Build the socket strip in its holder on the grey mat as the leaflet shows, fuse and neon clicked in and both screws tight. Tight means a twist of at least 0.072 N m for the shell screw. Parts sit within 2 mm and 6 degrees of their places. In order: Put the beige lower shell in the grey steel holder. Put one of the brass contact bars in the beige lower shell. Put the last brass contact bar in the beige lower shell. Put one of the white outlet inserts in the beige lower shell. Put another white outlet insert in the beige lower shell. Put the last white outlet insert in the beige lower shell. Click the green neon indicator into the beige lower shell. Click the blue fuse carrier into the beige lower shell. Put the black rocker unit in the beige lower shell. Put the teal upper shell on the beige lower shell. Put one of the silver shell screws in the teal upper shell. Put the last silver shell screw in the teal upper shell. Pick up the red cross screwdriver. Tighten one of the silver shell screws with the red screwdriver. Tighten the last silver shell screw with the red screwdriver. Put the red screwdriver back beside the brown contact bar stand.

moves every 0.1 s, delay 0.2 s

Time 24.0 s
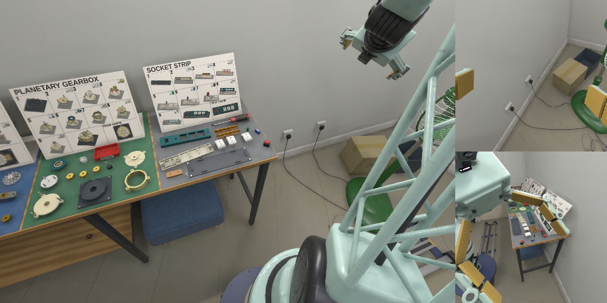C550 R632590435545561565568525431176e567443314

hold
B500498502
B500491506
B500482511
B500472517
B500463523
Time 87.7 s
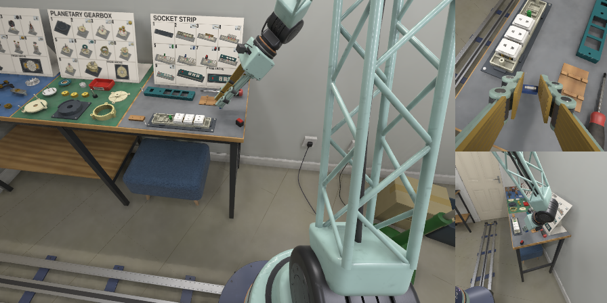C550 R493625426438578493489501599027e547467359

R445493488501508502500
R446494488500507501500
R445495487500507501500
R445496487501508501500
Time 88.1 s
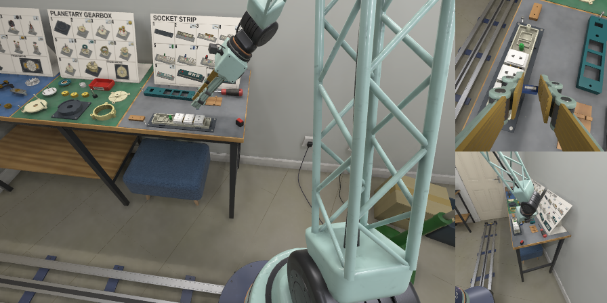C550 R471622422438578500500500600027e534462352

R447498487501508502500
R454505489500507502500
R463513492500505502500
R478521495
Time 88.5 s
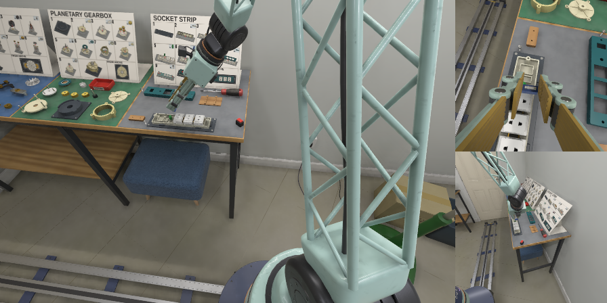C550 R448621417438578507511500599027e522459345

R492524498501501501500
R500516500
R502506500
hold
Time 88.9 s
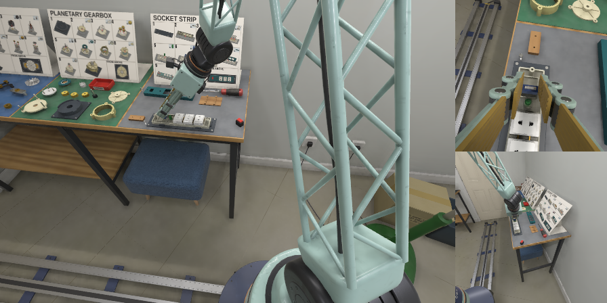C550 R440629415438578509514500599027e514462348

hold
R500501501
R500503501
R500505500
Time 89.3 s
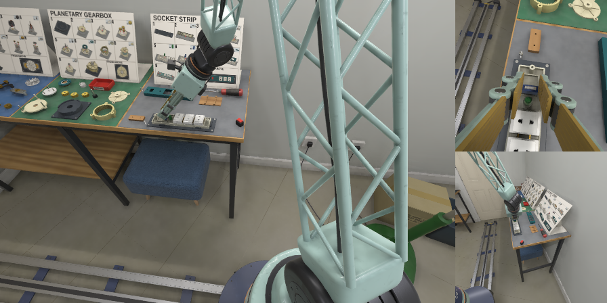C550 R441629415438577510514499599027e514463349

R500507500
R500508501
R500509501
R499508501
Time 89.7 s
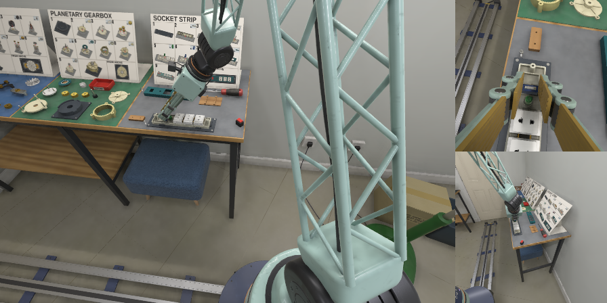C550 R441631415437577509514500599027e513464350

hold
hold
R500502501
R500499501
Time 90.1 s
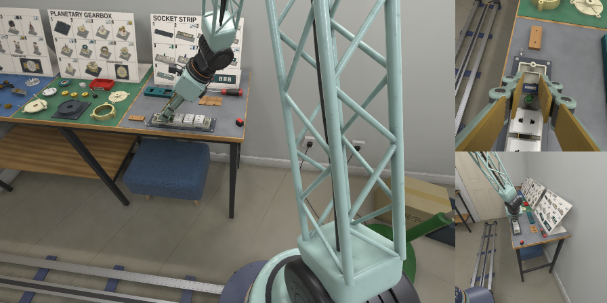C550 R441632415437577509514500599027e513465351

hold
hold
R500500501
R500501501500500500500
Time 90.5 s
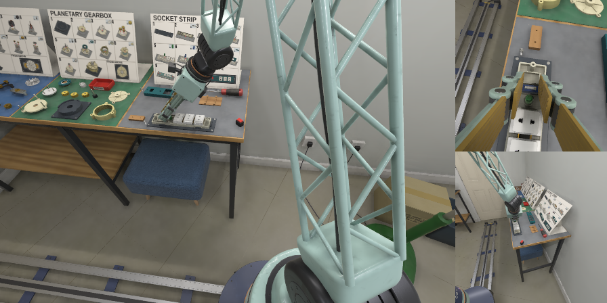C550 R441632415438578509514500599027e513465351

hold
hold
R500500501
hold
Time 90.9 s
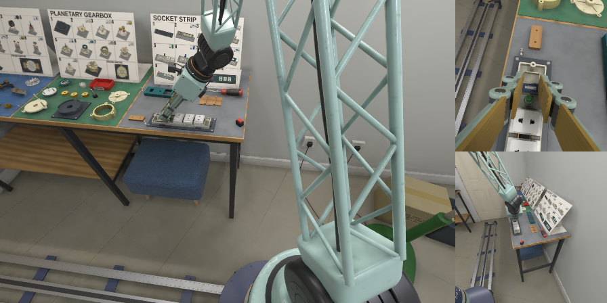C550 R441632415438578509514500599027e513465351

R500499501
hold
R500498501
hold
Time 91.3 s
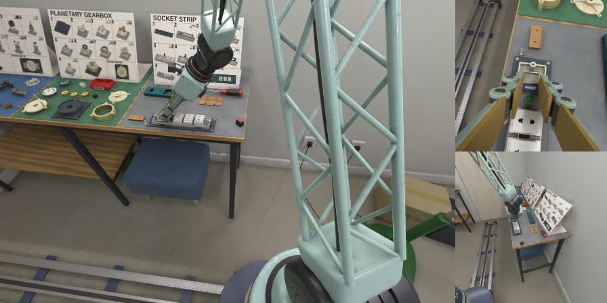C550 R441632415438578509514500599027e513465351

hold
hold
R500501501
R500502501
hold
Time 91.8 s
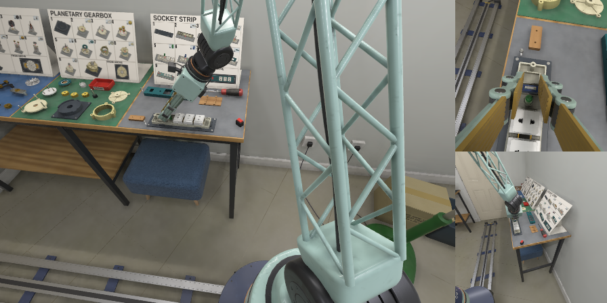C550 R441632415438578509514500599027e513464351

hold
R500501501500500500515
hold
hold
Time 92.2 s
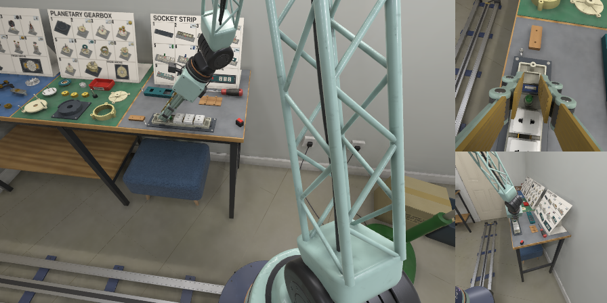C550 R441632415438578509514500599027e513465351

hold
R501497500501502500500
R504490500501505499500
R510486499499509498500
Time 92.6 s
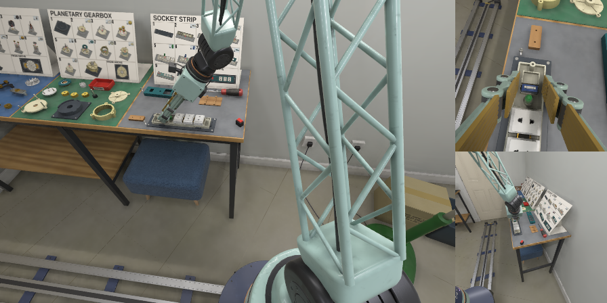C550 R441632415437578509514500599042e513465351

R516489499497514496500
R519494499496517495500
R520495498496518495500
R521496498496518495500
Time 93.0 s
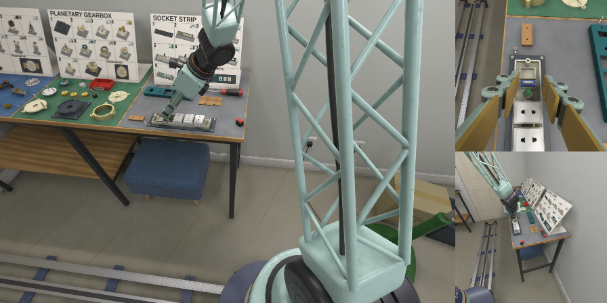C550 R446628415442580516530502596042e515460344

R521497498496518495500
R520498499496519495500
R520498498496519495500
R521499498496519495500
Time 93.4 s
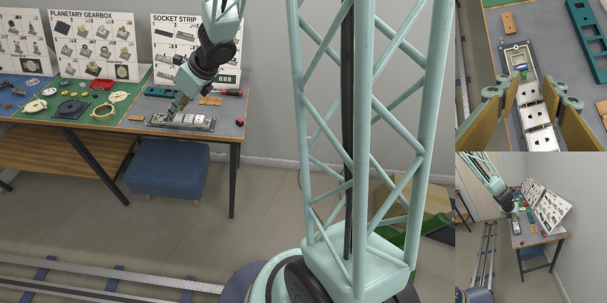C550 R454626414452584525553505584042e516455336

R521499498497519496500
R521500498498519496500
R521500498498519496500
R521498498498519496500
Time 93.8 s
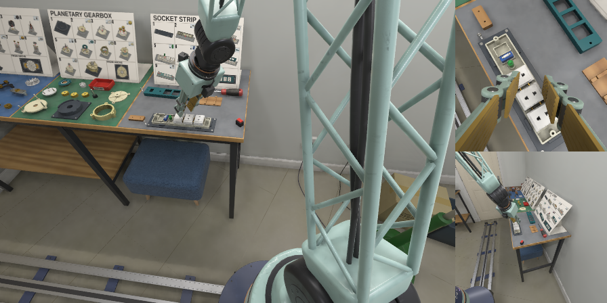C550 R463625413463587532575507566042e517451329

R521500498498520496500
R521501498499520497500
R521501498499519497500
R521500498500519497500
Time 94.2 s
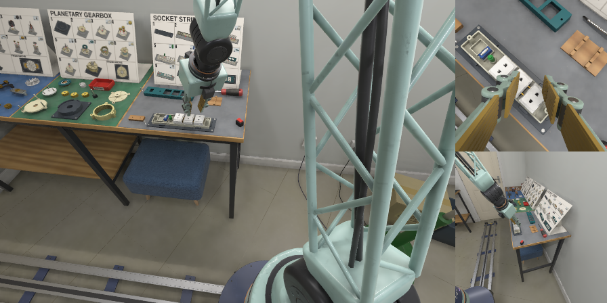C550 R472624412476589538590506543042e517449324

R521501498500520497500
R521501498501520497500
R521501498501520497500
R521501497501519497500
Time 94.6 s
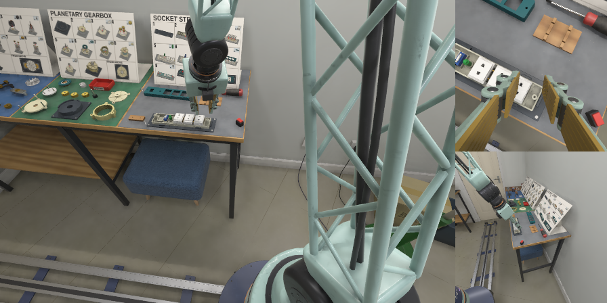C550 R481624412490590542599504516042e516447320

R521502498501519497500
R522501498502520497500
R521500498503520497500
R521500498503519497500
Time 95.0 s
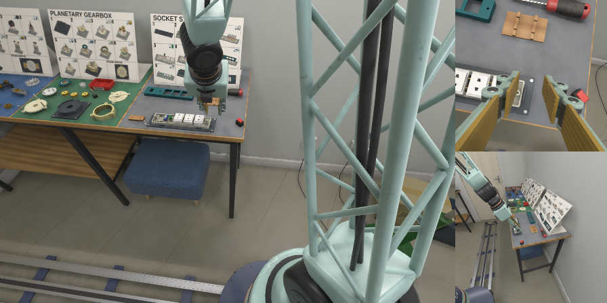C550 R489624411504589545599501489042e514447319

R521501499503519497500
R521501499504519496500
R521501499504520496500
R520501498505519496500
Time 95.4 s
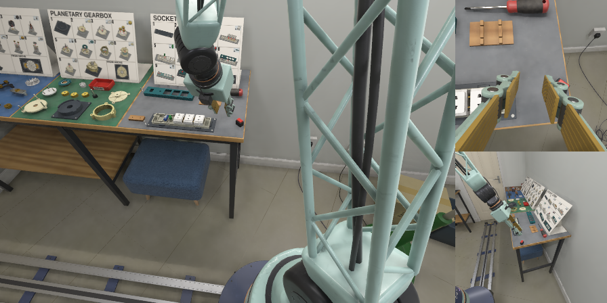C550 R499624409519587545592500462042e512448319

R521501499505519496500
R520501498505519496500
R520502499505518496500
R516504499504515496500
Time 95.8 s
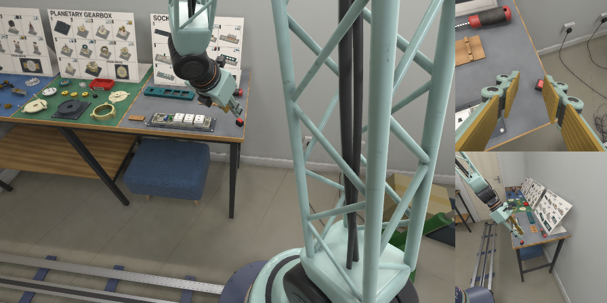C550 R507624409534583544579500438042e508450322

R511509499503510496500
R506509499501506497500
R502505500
hold
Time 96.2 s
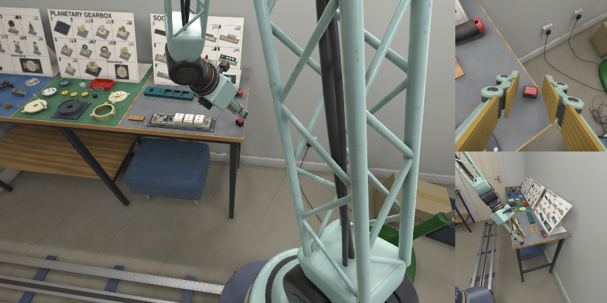C550 R513627408545580540566501425042e504453327

hold
hold
R500506500
R500513500
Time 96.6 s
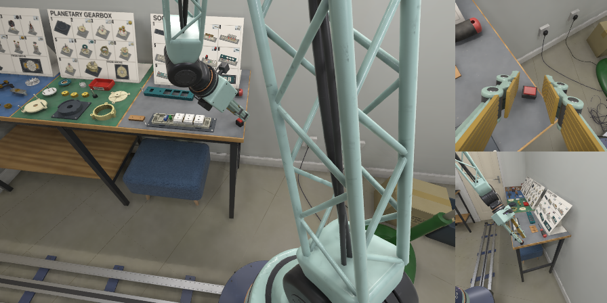C550 R514627408546579539565500424042e502455329

R500517500
R500515500
R500509499
R500503500500500500500
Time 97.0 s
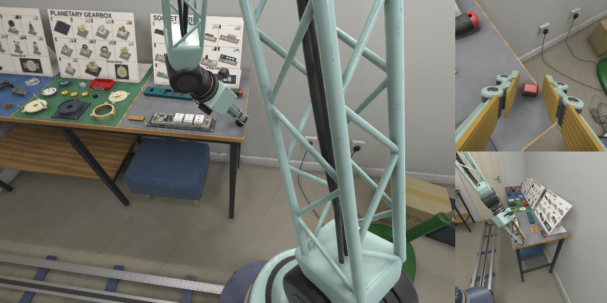C550 R514632408547579539565500424042e500457333

hold
hold
R500500500500500500460
R500500500500500500460
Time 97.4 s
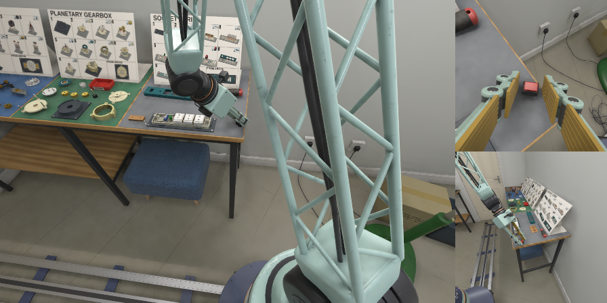C550 R514634408547579539565500424042e499459334

R500500500500500500460
hold
R500500500500500500468
hold
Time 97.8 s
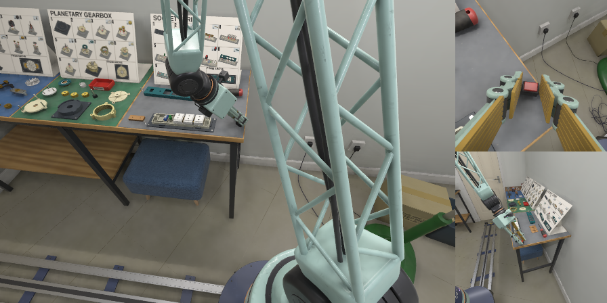C550 R514634408547579539565500424028e499459334

R499499500
R497491500500498501500
R494484500501495503500
R487482501499489504500
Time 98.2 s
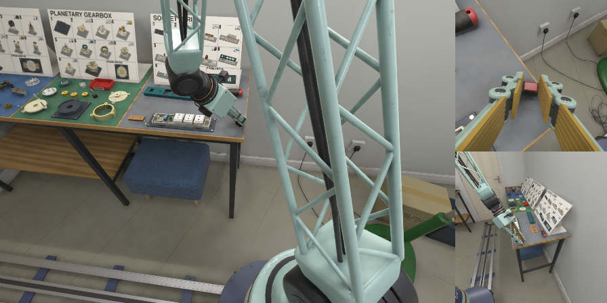C550 R513633408547579540565500424027e499459334

R480486502496484504500
R476490502495482504500
R476492502495481504500
R476494502495480504500
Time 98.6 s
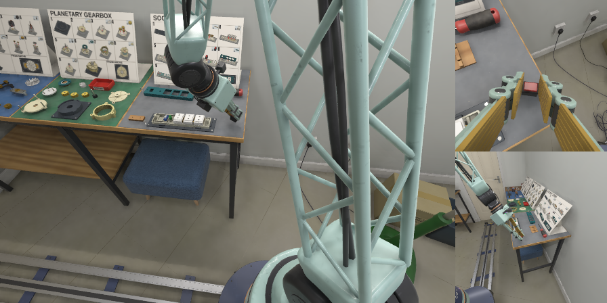C550 R507627408536582544577501436027e504453326

R476495503496480504500
R476496503496480503500
R477497503496480503500
R476496502497480503500
